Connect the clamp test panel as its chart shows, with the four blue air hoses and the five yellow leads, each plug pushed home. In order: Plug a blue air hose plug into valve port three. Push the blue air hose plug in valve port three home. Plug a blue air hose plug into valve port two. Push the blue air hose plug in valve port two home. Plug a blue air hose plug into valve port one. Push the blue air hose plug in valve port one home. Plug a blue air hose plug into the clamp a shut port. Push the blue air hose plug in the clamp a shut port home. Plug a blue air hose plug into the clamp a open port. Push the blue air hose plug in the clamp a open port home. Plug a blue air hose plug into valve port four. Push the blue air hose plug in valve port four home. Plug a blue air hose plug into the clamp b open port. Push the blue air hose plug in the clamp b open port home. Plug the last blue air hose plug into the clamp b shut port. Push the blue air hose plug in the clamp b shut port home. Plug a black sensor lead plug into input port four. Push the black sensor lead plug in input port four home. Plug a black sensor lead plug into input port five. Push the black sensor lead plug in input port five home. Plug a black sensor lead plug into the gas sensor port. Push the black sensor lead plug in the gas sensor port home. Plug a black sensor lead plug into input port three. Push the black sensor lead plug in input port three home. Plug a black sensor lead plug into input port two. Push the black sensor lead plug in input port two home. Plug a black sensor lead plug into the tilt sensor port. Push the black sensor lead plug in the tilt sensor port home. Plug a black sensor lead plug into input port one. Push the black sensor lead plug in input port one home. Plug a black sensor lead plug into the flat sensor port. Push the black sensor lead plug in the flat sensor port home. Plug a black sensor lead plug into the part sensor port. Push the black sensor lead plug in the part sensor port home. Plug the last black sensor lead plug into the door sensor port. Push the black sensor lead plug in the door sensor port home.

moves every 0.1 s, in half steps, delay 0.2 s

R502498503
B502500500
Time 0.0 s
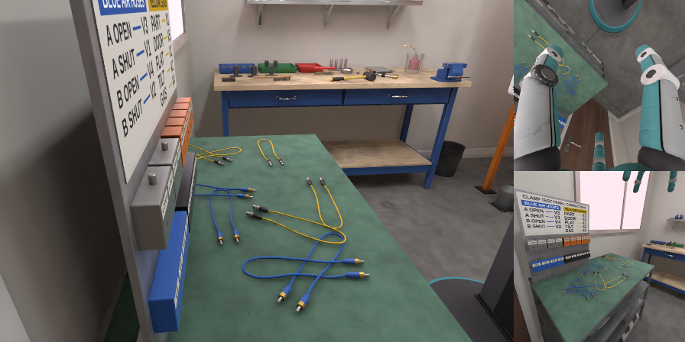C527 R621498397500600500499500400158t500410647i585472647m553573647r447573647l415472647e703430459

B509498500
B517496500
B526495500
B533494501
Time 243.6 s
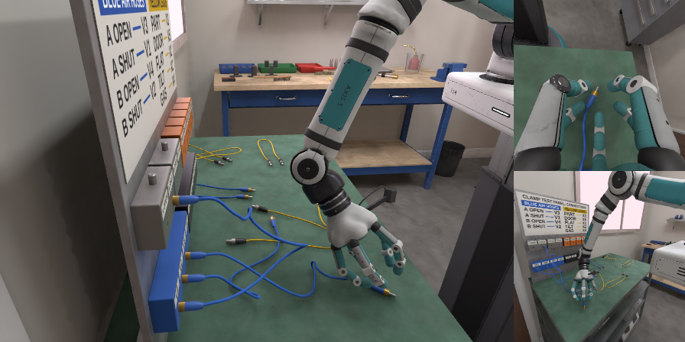C527 R566624372556574464429520432050t500467646i532490647m520527647r481527646l468490647e578488414

R507512499
R503504500
hold
hold
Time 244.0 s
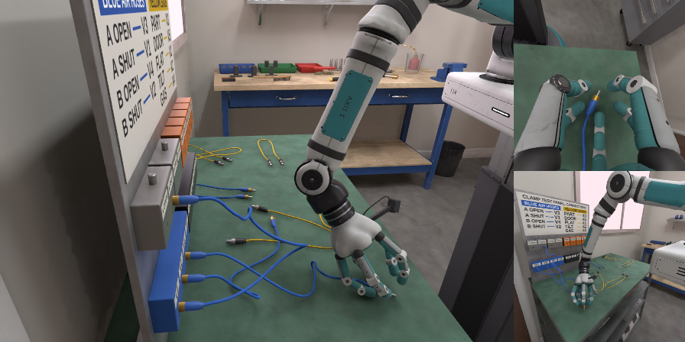C527 R568628370556574464429521432050t500467646i532490647m520527647r481527646l468490647e577491413

hold
R502498503
hold
R502500503
R503502500t500501500i498500500m499498500r501499500l503501500
R503504500t500505500i495501500m497495500r503496500l506502500
R501504502t500508500i492503500m495493500r505493500l509503500
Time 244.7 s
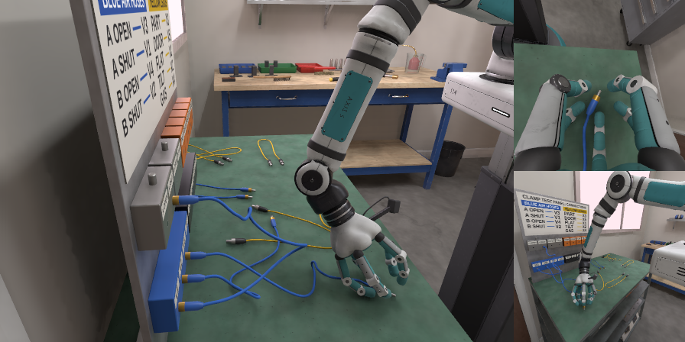C527 R568628371556574464429521432050t500467646i532490647m520527647r481527646l468490647e577492413

R502506503t500511500i490504500m493491500r506491500l510503500
R504506502t500511500i489504500m493490500r507490500l511504500
R503506500t500512500i488504500m492490500r507490500l511504500
R501504502t500505500i495501499m497496499r503496499l503501499
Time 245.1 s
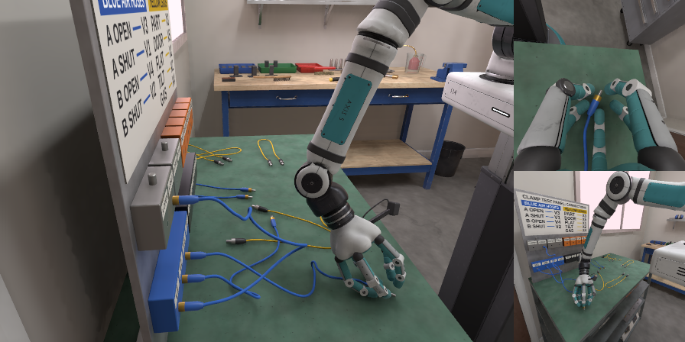C527 R568630371556574464429521432032t500476647i524493647m514520647r486520647l478493647e577493413

Rt500508496i488504494m492490493r507489494l512506493
Rt500516490i477507485m485480484r513478484l525511483
Rt500524484i468510475m480472475r519469474l534515473
R501494502t500521485i472509477m483476477r517469473l532515473
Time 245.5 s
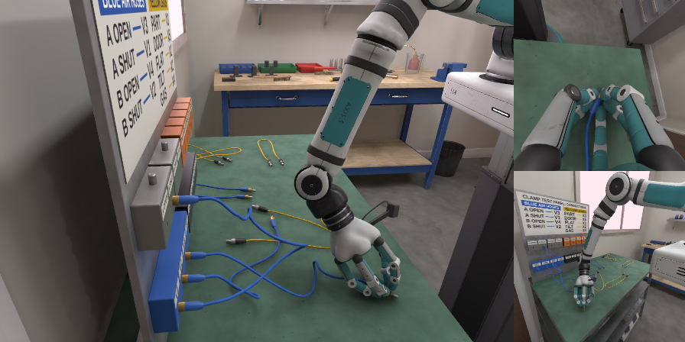C527 R568631371556574464429521432012t500486645i512496644m507510644r493515646l486492646e577494412

R503480500t500519487i475509479m485478479r516471475l530515475
R504462502t500518487i474509478m484478478r516471474l530516474
R504446502
R502440503
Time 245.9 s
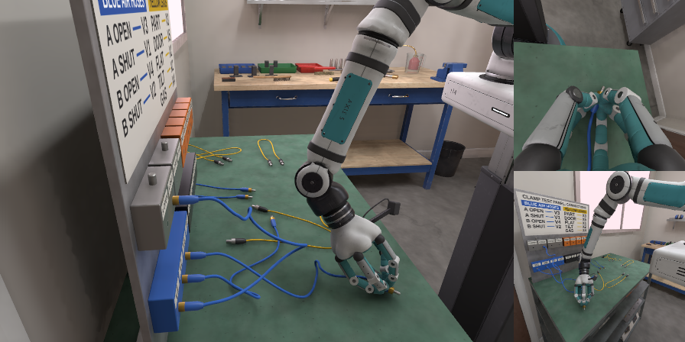C527 R568628370556574464429520432004t500491643i508497642m504506642r496513645l490492645e577492413

R502458503
hold
R501498502
hold
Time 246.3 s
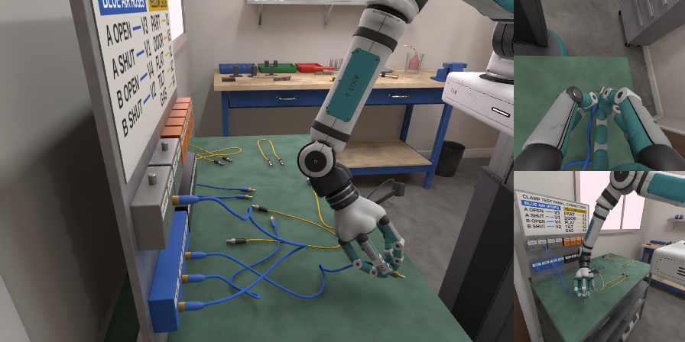C527 R568618371556574464429520432004t500491643i508497642m504506642r496513645l490492645e580483414

hold
hold
hold
hold
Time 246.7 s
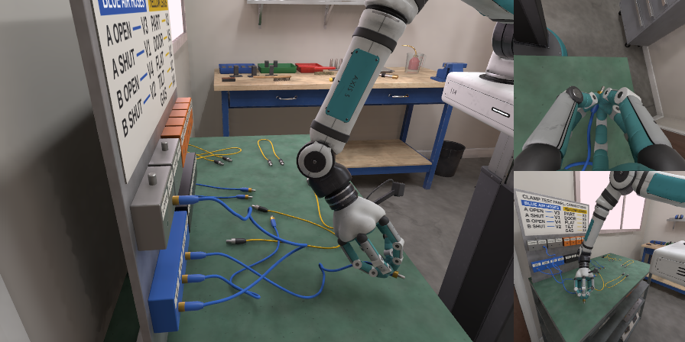C527 R568619371556574464429521432004t500491643i508497642m504506642r496513645l490492645e580484414

hold
hold
R494484502492516499500
R484472502483534498500
R480466503482540499500
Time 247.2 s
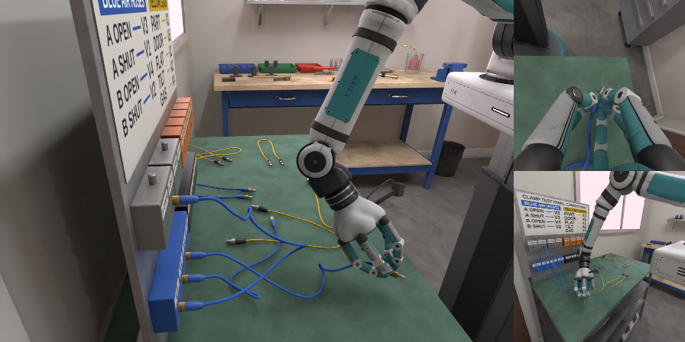C527 R568618371556574463429520433004t500491643i508497642m504506642r496513645l490492645e580484414

R481466502482542499500
R480466500484542500500
R481468502486542501500
R483470501486542501500
